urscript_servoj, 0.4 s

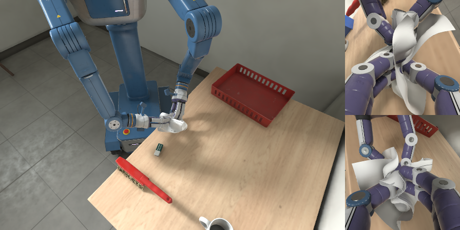R joints 80 -22 60 94 -61 -107, 476 179 71, -11 92 -36, 75 32 58, 0, tips 0 -6 145, 12 4 147, -12 6 146. L joints 86 18 112 144 -81 -160, 461 217 50, 78 -34 -53, -63 -38 -68, 0, tips 0 7 146, 12 -3 148, -12 -5 146. Torso joints 689. Camera 997 153 799, -60 6 -80, 13 99 -2
servoj([1.3998, -0.3765, 1.0398, 1.6482, -1.0722, -1.8668]) # right
rq_move(255) # right
set_thumb([0.000, -0.006, 0.145]) # right
set_index([0.012, 0.004, 0.147]) # right
set_middle([-0.012, 0.006, 0.146]) # right
servoj([1.4942, 0.3118, 1.9569, 2.5217, -1.4064, -2.7955]) # left
rq_move(255) # left
set_thumb([0.000, 0.007, 0.146]) # left
set_index([0.012, -0.003, 0.148]) # left
set_middle([-0.012, -0.005, 0.146]) # left
set_torso([0.689])

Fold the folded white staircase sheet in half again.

servoj([1.3912, -0.3658, 1.0230, 1.6330, -1.0719, -1.7418]) # right
rq_move(210) # right
set_thumb([0.000, -0.028, 0.146]) # right
set_index([0.012, 0.027, 0.148]) # right
set_middle([-0.012, 0.028, 0.147]) # right
servoj([1.5007, 0.2892, 1.9429, 2.5381, -1.3966, -2.7767]) # left
set_thumb([0.000, -0.015, 0.134]) # left
set_index([0.012, 0.014, 0.138]) # left
set_middle([-0.012, 0.010, 0.139]) # left
